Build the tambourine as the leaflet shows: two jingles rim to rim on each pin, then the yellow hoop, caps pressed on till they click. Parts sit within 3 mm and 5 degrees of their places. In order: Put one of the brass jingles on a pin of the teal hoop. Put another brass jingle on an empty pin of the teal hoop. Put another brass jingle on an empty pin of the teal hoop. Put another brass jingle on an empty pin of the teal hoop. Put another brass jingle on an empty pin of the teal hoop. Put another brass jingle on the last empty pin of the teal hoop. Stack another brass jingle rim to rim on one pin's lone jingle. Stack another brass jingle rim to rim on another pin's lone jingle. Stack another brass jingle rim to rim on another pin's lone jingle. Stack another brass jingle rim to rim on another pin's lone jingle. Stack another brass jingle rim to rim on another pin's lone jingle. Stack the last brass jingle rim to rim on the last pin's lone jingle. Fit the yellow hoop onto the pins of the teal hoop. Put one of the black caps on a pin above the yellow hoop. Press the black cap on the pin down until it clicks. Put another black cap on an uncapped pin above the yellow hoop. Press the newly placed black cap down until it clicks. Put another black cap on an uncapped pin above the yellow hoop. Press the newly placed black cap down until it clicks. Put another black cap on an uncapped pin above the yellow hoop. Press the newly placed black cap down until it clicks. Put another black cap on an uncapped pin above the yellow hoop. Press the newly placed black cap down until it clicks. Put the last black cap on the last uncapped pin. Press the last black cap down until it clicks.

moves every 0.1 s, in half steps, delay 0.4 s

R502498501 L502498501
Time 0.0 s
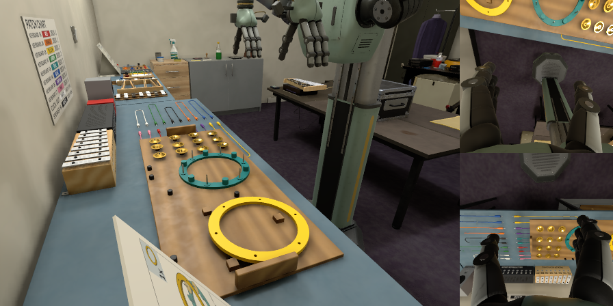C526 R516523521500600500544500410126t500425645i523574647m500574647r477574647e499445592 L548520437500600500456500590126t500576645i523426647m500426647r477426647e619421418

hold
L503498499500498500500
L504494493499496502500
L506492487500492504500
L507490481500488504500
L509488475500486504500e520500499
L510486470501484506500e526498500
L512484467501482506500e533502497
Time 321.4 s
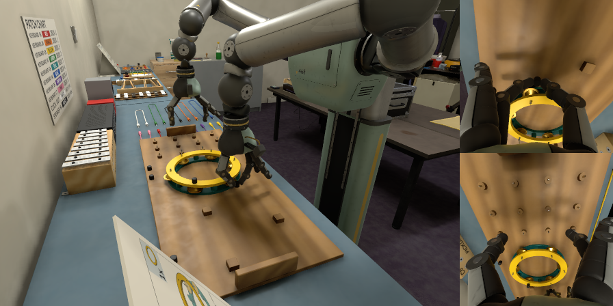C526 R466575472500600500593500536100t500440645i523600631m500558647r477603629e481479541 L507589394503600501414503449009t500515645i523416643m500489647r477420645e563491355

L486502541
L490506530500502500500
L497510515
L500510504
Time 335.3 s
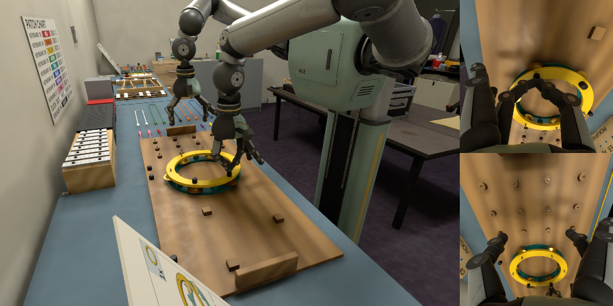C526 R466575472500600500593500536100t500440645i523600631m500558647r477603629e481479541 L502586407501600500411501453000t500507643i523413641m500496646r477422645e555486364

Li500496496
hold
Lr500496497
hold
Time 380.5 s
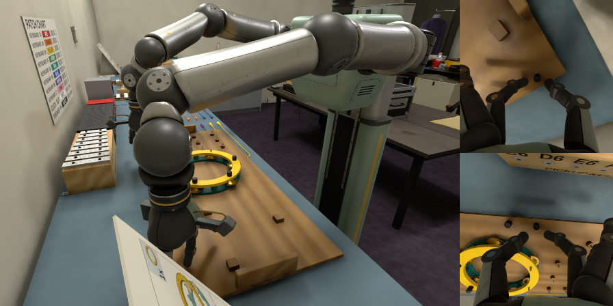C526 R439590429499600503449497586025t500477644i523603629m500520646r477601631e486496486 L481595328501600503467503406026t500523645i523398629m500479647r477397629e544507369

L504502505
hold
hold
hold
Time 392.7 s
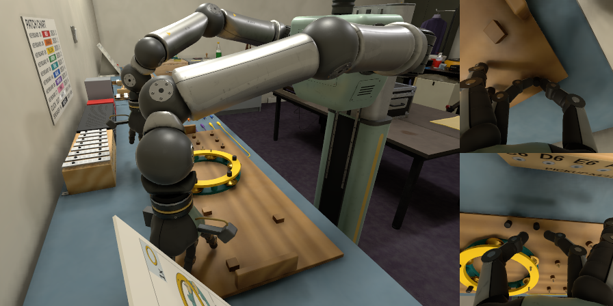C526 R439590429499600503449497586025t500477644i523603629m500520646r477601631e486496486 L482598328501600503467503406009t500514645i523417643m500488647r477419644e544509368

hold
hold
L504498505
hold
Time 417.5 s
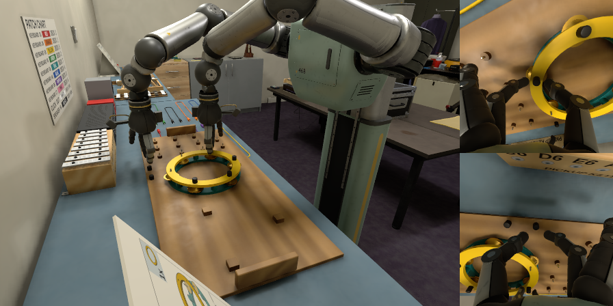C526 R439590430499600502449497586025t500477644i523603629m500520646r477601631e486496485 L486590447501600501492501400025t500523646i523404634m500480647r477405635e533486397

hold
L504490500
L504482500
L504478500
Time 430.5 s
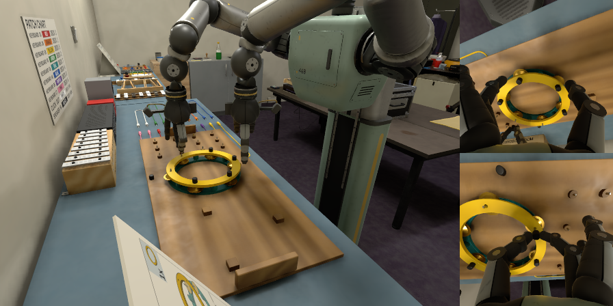C526 R463585438498600503460497591009t500485645i523580644m500512646r477580644e481487504 L512579421500600503496503400100t500560645i523397629m500442647r477398629e557478367

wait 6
R501498498
hold
hold
hold
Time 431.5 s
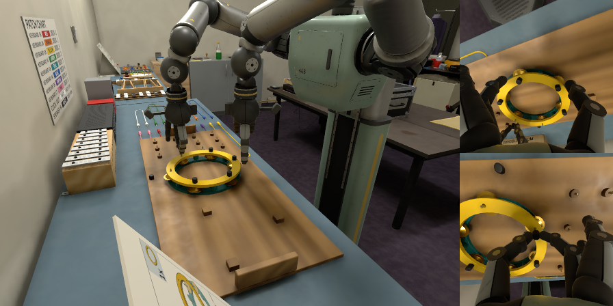C526 R463586438499600503460497591009t500485645i523580644m500512646r477580644e480488504 L512579420500600503496503400100t500560645i523397629m500442647r477398629e557478367

R503500502
hold
R502502501
R503504499
R503504499
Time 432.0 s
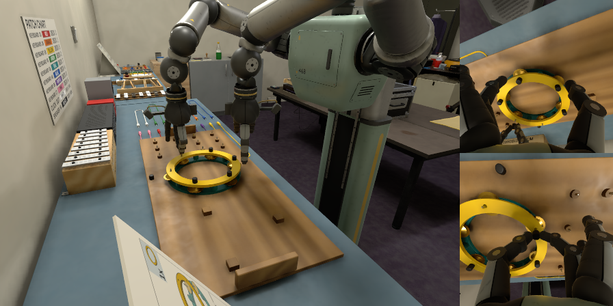C526 R463586438499600503460497591009t500485645i523580644m500512646r477580644e481488504 L512579420500600503496503400100t500560645i523397629m500442647r477398629e557478367

R502502501
hold
hold
hold
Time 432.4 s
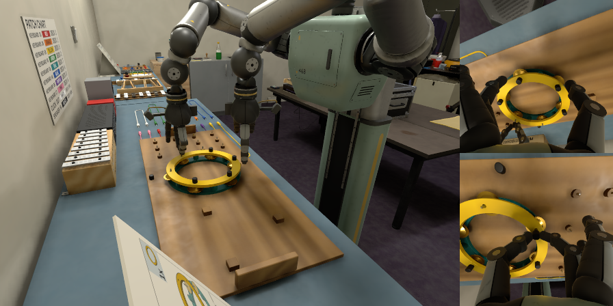C526 R463587437499600503460497591009t500485645i523580644m500512646r477580644e481488503 L512579421500600503496503400100t500560645i523397629m500442647r477398629e557478367

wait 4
R502500501
hold
R503502502
R502504504
R501504503
R502504501
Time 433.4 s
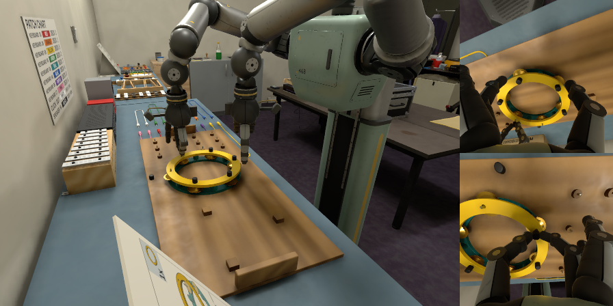C526 R463587437499600503460497591009t500485645i523580644m500512646r477580644e480489503 L512579421500600503496503400100t500560645i523397629m500442647r477398629e557478367

R502504501
R502504501
hold
R503500499
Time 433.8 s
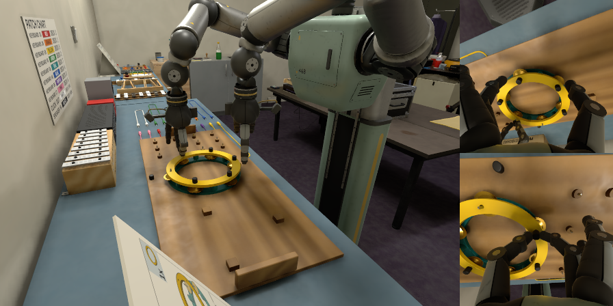C526 R463588438499600503460497591009t500485645i523580644m500512646r477580644e480489503 L512579421500600503496503400100t500560645i523397629m500442647r477398629e557478367

hold
hold
hold
hold
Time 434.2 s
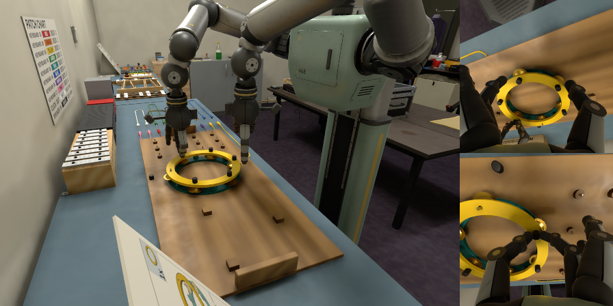C526 R463589438499600503460497591009t500485645i523580644m500512646r477580644e480490503 L512579420500600503496503400100t500560645i523397629m500442647r477398629e557478367

hold
Rt500503499m500496499
Rt500499500m500499500
Rm500501500
Rt500499500
Rt500499500m500501500
Rt500498500
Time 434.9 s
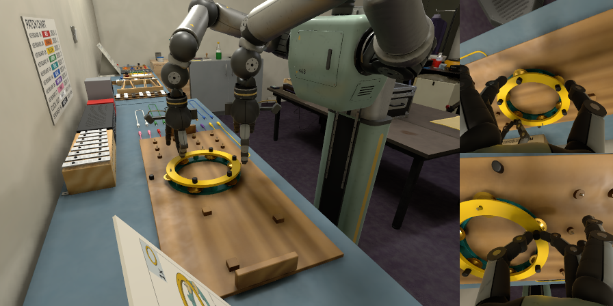C526 R463589437499600503460497591009t500486644i523580644m500513646r477580644e480490503 L512579421500600503496503400100t500560645i523397629m500442647r477398629e557478367

Rt500495500i500501499m500505500r500501499
Rt500494500i500511493m500506500r500511494
Ri500514492r500514492
Rt500496500i500514491r500518489
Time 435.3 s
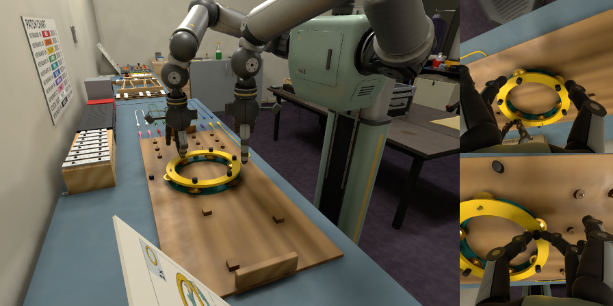C526 R463589437499600503460497591013t500484645i523580644m500515646r477580644e480490503 L512579421500600503496503400100t500560645i523397629m500442647r477398629e557478367

Ri500510493r500513491
Ri500509493r500509493
hold
Rr500503497
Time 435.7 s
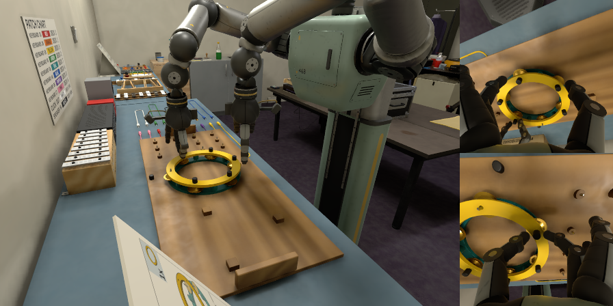C526 R463589437499600503460497591023t500479645i523591638m500520647r477590638e480490503 L512579420500600503496503400100t500560645i523397629m500442647r477398629e557478367

Ri500503498
hold
hold
R501496503r500504497
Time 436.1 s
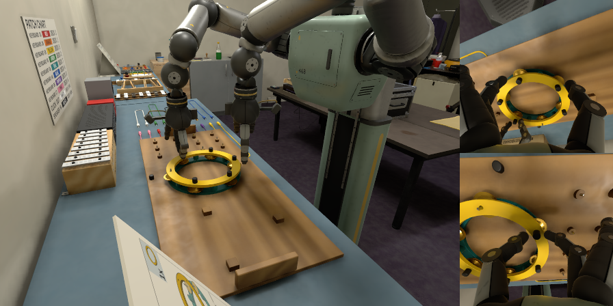C526 R463589437499600503460497591026t500477645i523601630m500521647r477600631e480490503 L512579420500600503496503400100t500560645i523397629m500442647r477398629e557478367

R501494503498500499500
R502490501r500503498
R503488502498500499500
R502486504497500498500
R501486506r500499501
R502488504497500501500
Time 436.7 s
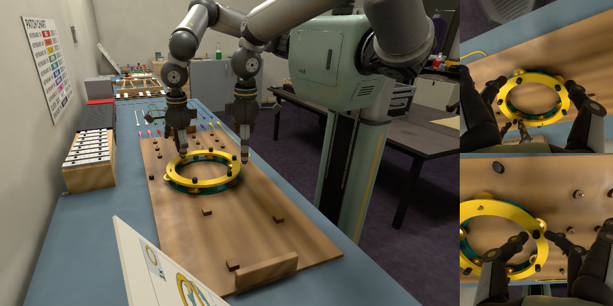C526 R463589437499600503460497591026t500477645i523603629m500521647r477602630e480490503 L512579420500600503496503400100t500560645i523397629m500442647r477398629e557478367

R501492503
hold
hold
hold
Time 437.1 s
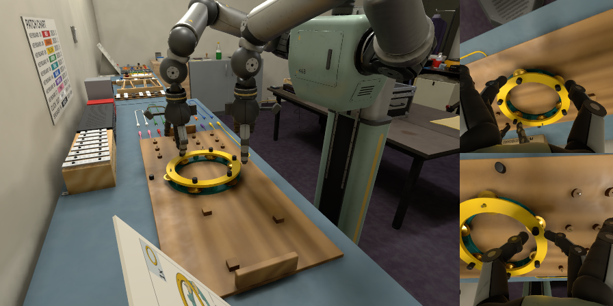C526 R463586438500600501460499591026t500477645i523603629m500521647r477602630e480488505 L512579421500600503496503400100t500560645i523397629m500442647r477398629e557478367

Rt500503500m500497500
Rt500505500m500495500
hold
Rt500504500m500495500
Rt500505500m500495500
Rm500495500
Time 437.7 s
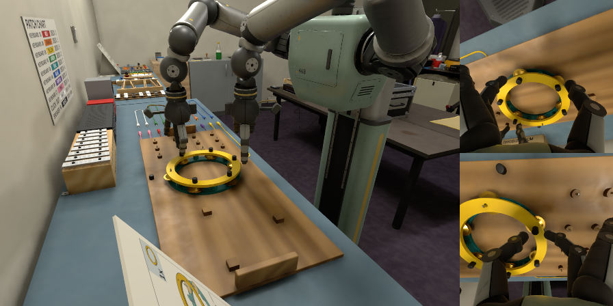C526 R463586438500600500460500591025t500478645i523603629m500520647r477602629e480488506 L512579420500600503496503400100t500560645i523397629m500442647r477398629e557478367

Rt500504500m500495500
Rt500504500m500495500
Rt500504500m500495500
Rt500504500m500495500
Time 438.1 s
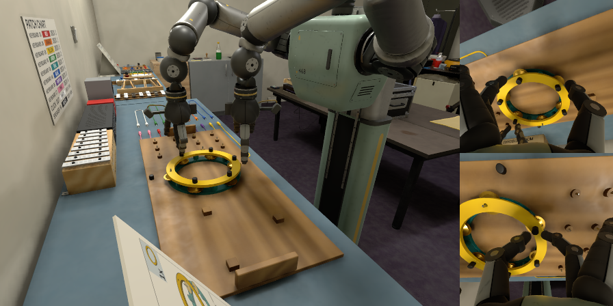C526 R463586438500600500460500591015t500483645i523603629m500515647r477602629e480488506 L512579421500600503496503400100t500560645i523397629m500442647r477398629e557478367

Rt500504500m500495500
Rt500504500
Rt500504500
Rt500501500m500498499
